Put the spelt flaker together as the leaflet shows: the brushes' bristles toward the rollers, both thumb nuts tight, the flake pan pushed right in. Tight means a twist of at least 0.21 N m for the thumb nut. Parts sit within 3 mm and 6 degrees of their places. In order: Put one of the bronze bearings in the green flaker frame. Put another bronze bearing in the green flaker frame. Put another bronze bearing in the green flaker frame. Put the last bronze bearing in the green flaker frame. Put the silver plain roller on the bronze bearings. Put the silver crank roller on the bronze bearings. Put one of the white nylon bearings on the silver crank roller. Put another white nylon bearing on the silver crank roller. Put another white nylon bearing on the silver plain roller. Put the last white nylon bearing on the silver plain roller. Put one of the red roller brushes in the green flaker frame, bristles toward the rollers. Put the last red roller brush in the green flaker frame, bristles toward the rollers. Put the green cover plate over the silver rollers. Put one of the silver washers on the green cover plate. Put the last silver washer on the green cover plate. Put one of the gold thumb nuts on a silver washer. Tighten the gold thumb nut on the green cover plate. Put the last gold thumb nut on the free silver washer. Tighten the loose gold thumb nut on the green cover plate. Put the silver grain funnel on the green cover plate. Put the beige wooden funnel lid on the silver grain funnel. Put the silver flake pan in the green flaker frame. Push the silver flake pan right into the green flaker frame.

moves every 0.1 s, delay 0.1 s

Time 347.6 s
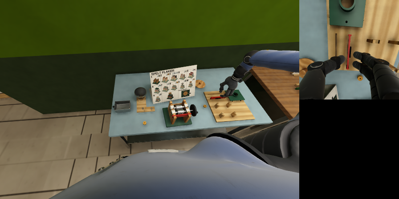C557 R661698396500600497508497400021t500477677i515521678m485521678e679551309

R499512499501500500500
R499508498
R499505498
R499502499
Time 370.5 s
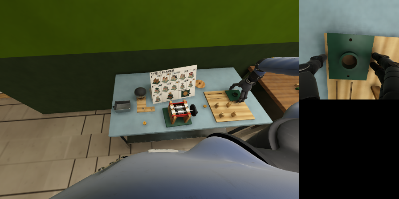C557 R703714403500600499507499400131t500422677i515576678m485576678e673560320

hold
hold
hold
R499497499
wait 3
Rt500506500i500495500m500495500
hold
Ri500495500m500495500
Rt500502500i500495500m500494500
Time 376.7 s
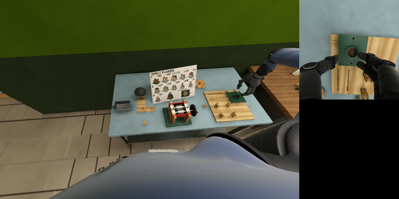C557 R704695401500600500507500400053t500461677i515536678m485536678e679552308

R500511491t500497500i500504500m500504500
R500512494t500489500i500512500m500512500
R500512496t500483500i500517500m500517500
R499512498t500476500i500524500m500524500
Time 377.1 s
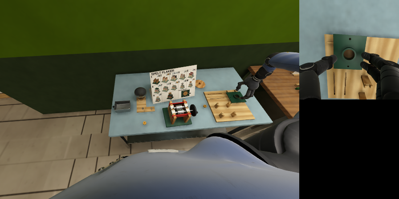C557 R704701398500600499507499400071t500453677i515546678m485546678e679554309

R500512498t500498500i500502500m500502500
R500512498t500498499i500503499m500503499
R499511498t500496499i500504499m500504499
R498509499t500483500i500517500m500517500
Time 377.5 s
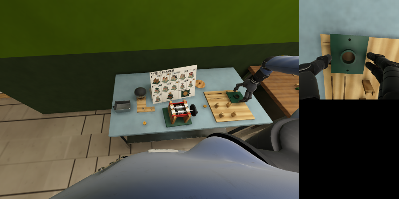C557 R704707397500600498507498400097t500440677i515559678m485559678e677556311

R499507499t500496500i500504500m500504500
R499505499t500493500i500507500m500507500
R499504498t500492500i500507500m500507500
R499503498t500489500
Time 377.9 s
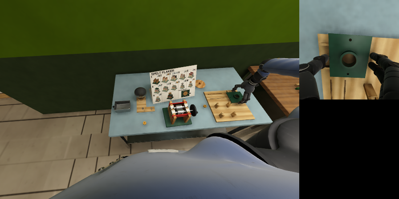C557 R704712398500600499507499400117t500430677i515569678m485569678e676558313

R499501499t500495500
R499499499
hold
hold
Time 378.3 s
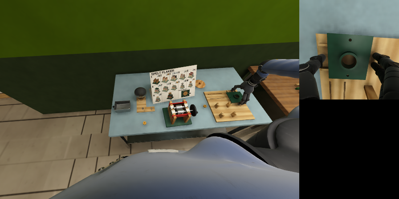C557 R704713397500600499507499400134t500421677i515577678m485578679e676559314

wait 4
R499499499
hold
R499499499
hold
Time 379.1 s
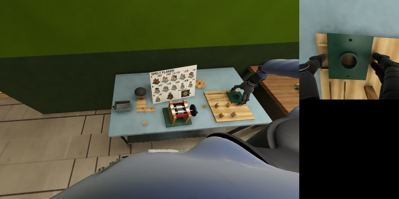C557 R704714398500600499507499400134t500421677i515577678m485578679e676559314

R499499498
R499499498
R499499499
R499499499
hold
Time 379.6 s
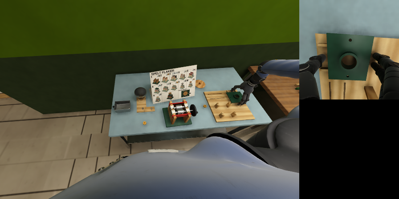C557 R704714398500600499507499400134t500421677i515577678m485578679e676559314

R499499498
R499499498
R499499498
hold
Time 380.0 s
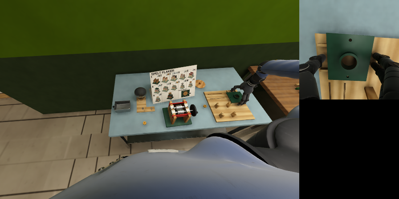C557 R704715397500600499507499400134t500421677i515577678m485578679e676560314

hold
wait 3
Rt500506500i500496500m500496500
hold
hold
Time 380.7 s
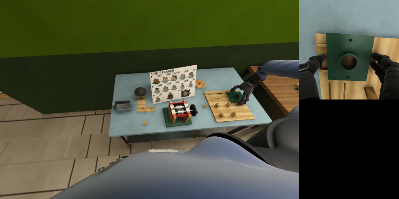C557 R704715398500600499507499400131t500422677i515576678m485576679e676560314

Ri500496500m500496500
Ri500496500
Rt500503500i500496500m500496500
Rt500504500i500496500m500496500
Rt500504500i500496500m500496500
Rt500504500i500496500m500496500
Rt500504500i500495500m500496500
Rt500499500i500501500m500496500
Rt500503501i500498500m500498500
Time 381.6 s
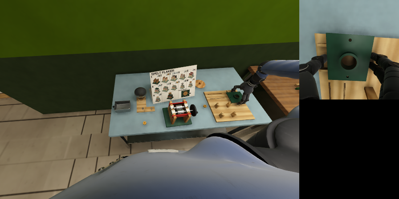C557 R704715397500600499507499400118t500427676i515568678m485568678e676560314

Rt500510502i500493501m500494501
Rt500517502i500488501m500490501
Rt500517501i500488501m500488501
R499498499t500518501i500486501m500487501
R499497499
R499496499
R499495498
R499494498
R499494499
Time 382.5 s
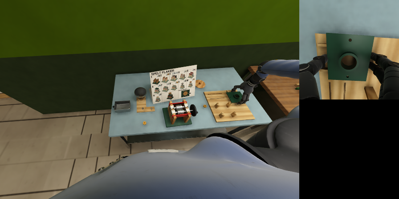C557 R704714397500600499507499400114t500430677i515567678m485567678e676559314

R499494499
R499494499
hold
R499496499
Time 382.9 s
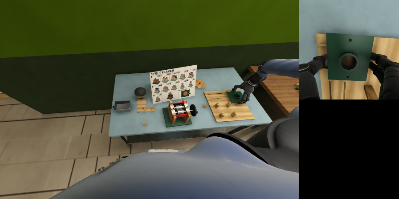C557 R704713397500600499507499400114t500430677i515567678m485567678e676559314

hold
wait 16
R499495499
R499493499
R499492498
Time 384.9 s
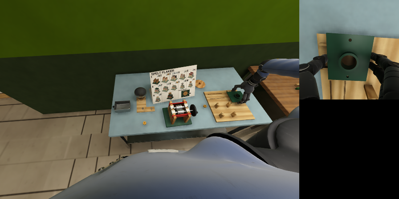C557 R704712398500600499507499400114t500430677i515567678m485567678e676559313

R499491498
R500489498e497498506
R500487498
R499485499
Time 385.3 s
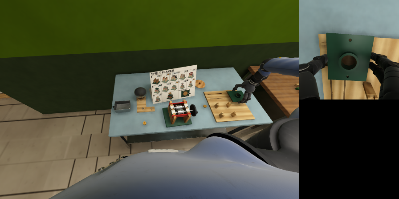C557 R704709397500600499507499400114t500430677i515567678m485567678e677557312

R498484499
R498482500
R499481499
R499479498
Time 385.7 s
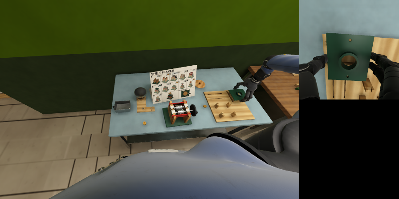C557 R704703398500600499507499400114t500430677i515567678m485567678e678555310

R496479498
R492481497
R488483495
R481487492
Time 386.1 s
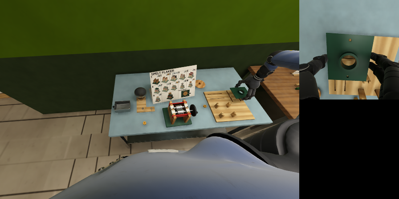C557 R702696397500600499507499400114t500430677i515567678m485567678e680552306

R476490491
R474492490
R473492489
R472492490
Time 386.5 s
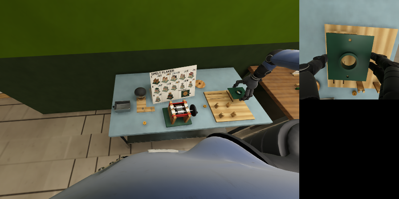C557 R692693394501600499507499400114t500430677i515567678m485567678e683551300

R473492490
R473492490
R472491490
R472491491
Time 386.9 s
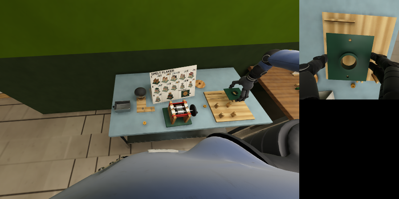C557 R681690390501600499507499400114t500430677i515567678m485567678e685551295

R472492490
R473492490
R473490490
R473489491
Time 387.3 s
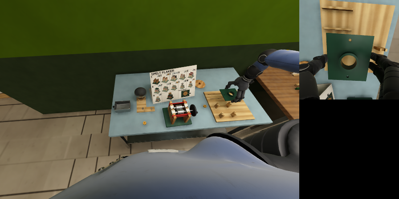C557 R669687386501600499507499400114t500430677i515567678m485567678e686550292

R473489490500499500500
R474488489
R474487490
R474487491500499501500
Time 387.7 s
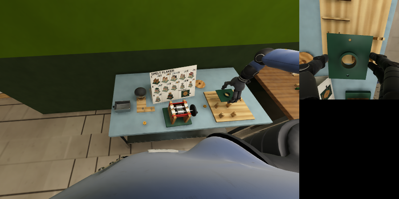C557 R658683383501600499508499400114t500430677i515567678m485567678e687550290

R474488491
R474488491
R474488491500499500500
R474488490
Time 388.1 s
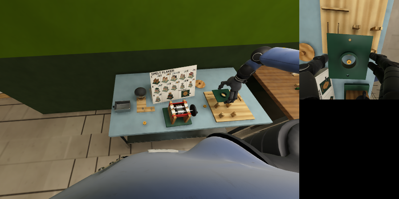C557 R647679380501600500509500400114t500430677i515567678m485567678e687550289

R474488490
R473487490499499501500
R473487490
R474488490500499500500
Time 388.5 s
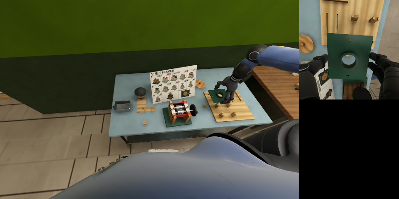C557 R636675376500600499510499401114t500430677i515567678m485567678e687549290

R474488490
R474488490500499500500
R475488491
R474489491t500516501m500486501
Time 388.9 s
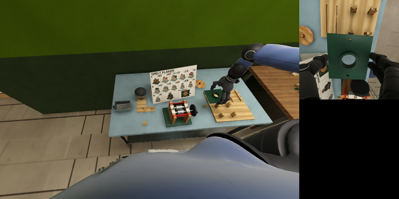C557 R625670372501600500511500401114t500430677i515567678m485567678e686549291

R473490491
R472493491
R471495491
R471497490
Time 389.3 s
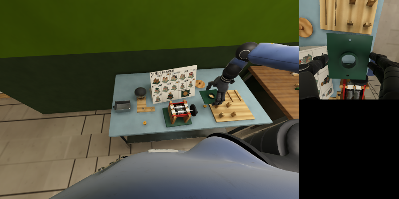C557 R614668369501600500511500401114t500430677i515567678m485567678e685549296

R472498491
R472498491
R472498491
R471498490500499501500
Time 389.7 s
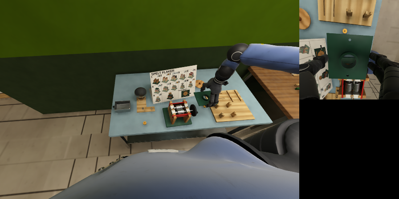C557 R602668365501600500511500401114t500430677i515567678m485567678e682550302

R471498490
R472498491e490486523
R472498491e488483525
R469497490
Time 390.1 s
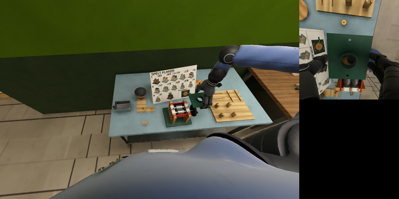C557 R591668362500600500512500401114t500430677i515567678m485567678e679550310

R468497489
R470497490
R472498490
R472498491
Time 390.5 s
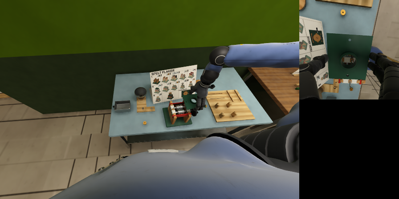C557 R578667358500600500512500401114t500430677i515567678m485567678e673546322

R473498492
R475498492
R476498492e487498519
R478498492
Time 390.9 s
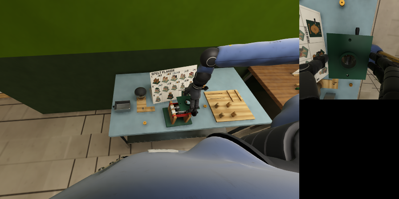C557 R567667355500600500512500401114t500430677i515567678m485567678e666546332

R480498493
R484501494
R487504496
R491506497
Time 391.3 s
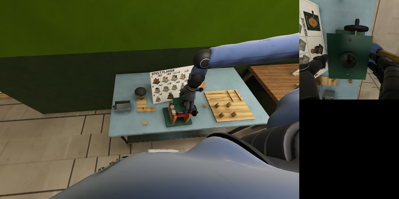C557 R560668353500600500512500401114t500430677i515567678m485567678e660546340

R494506498
R497507498
R499508498
R499507498
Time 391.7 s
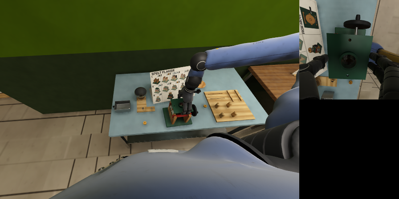C557 R558672353500600500512500401114t500430677i515567678m485567678e657548343

R499504499
R499501499
hold
hold
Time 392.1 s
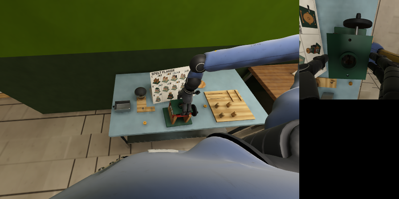C557 R558674353500600500512500401114t500430677i515567678m485567678e657550343

R499500499
R499501499
hold
hold
hold
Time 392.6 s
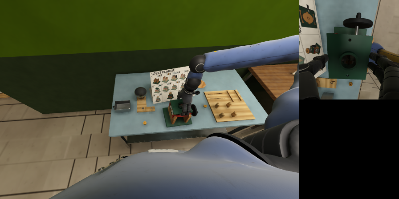C557 R558675353500600500512500401114t500430677i515567678m485567678e657550344

hold
R500499498
hold
hold
R499499499
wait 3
R499499498
hold
R499499497
hold
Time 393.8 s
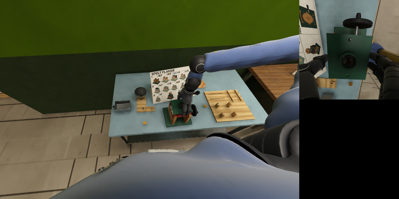C557 R558675353500600500512500401114t500430677i515567678m485566678e657550343

R499499497
hold
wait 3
R499498499
R499499499
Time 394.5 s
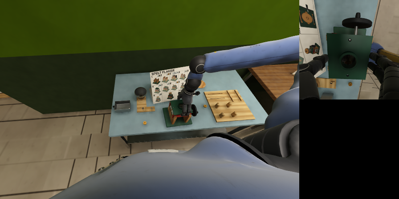C557 R558676352500600500512500401114t500430677i515567678m485567678e657551343

R499500498
R499501498
R499501499
R499501499
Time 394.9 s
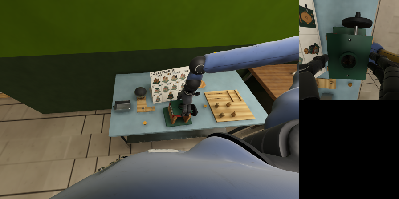C557 R558677352500600500512500401114t500430677i515567678m485567678e657551343

R499501499
R499501499
R499501499
R499501498
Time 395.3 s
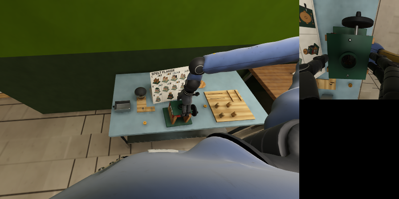C557 R558678352500600500512500401114t500430677i515567678m485567678e657552344

R499501498
R499501499e501499498
R499502499
R499501499
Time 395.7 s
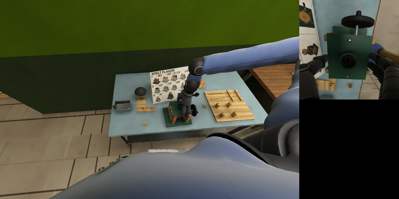C557 R558679352500600500512500401114t500430677i515567678m485567678e656552344

R500501498
R500501498
R499502498
R499501498
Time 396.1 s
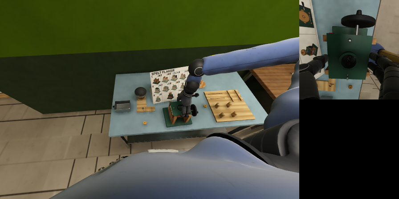C557 R558681352500600500512500401114t500430677i515567678m485567678e656553344

R499501499
R499501499
R499498499
hold
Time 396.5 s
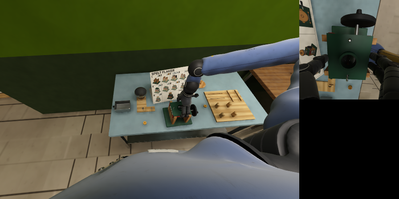C557 R558682352500600499512499401114t500430677i515566678m485566678e656553344

R499498499
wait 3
R499499499t500514501i500488501m500488501
Rt500506501i500494501m500495501
R498500499t500499500i500501500m500501500
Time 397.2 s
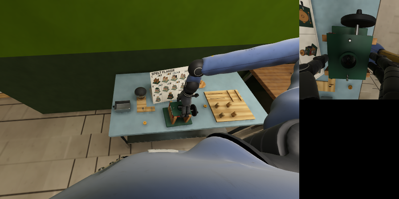C557 R558682352500600499512499401115t500430677i515567678m485567678e656553344

Rt500498500i500502500m500502500
R499499499t500497500i500503500m500503500
hold
Ri500502500
Rm500501500
Ri500502500m500502500
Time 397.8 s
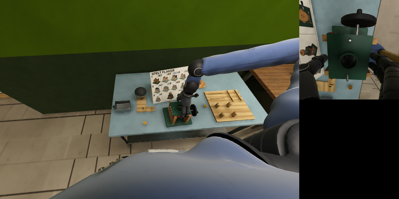C557 R558682352500600500512500401122t500425677i515570678m485570679e656553344

Rt500495500i500507500m500507500
hold
hold
hold
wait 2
